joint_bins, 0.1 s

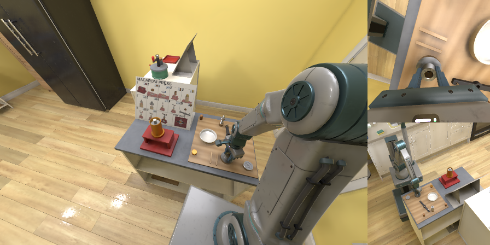R joints -21 16 -7 137 4 27 -115, 384 81 843, 0 0 -100, 82 57 0, 34. Torso joints 455. Camera -4 181 1465, 62 26 -74, 39 -92 0

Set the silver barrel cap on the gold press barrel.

126 120 127 126 125 138 131 54 128
